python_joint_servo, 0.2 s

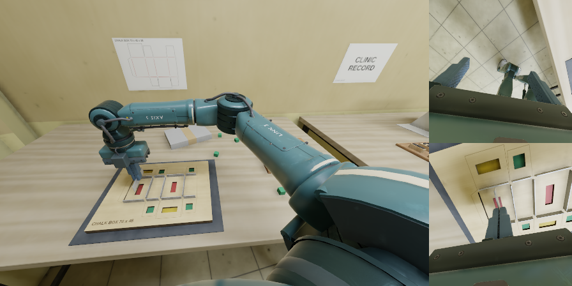R joints 95 13 -92 76 -85 91 93, 508 -22 74, -1 -1 -100, -49 -87 1, 1. L joints 72 79 -54 118 -84 108 -124, 360 370 127, 0 0 -100, 30 -95 0, 110. Torso joints 328. Base. Head -34 35. Camera 103 -49 423, 68 -46 -57, -56 -83 0
right.servo_j([1.659, 0.230, -1.607, 1.330, -1.480, 1.582, 1.615])
right.gripper.move(0.001)
left.servo_j([1.262, 1.382, -0.945, 2.056, -1.473, 1.881, -2.170])
left.gripper.move(0.110)
torso.move(0.328)
base.move(0.000, 0.000, 0.000)
head.move(-0.598, 0.603)

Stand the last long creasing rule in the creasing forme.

right.servo_j([1.641, 0.120, -1.614, 1.198, -1.495, 1.564, 1.592])
right.gripper.move(0.000)
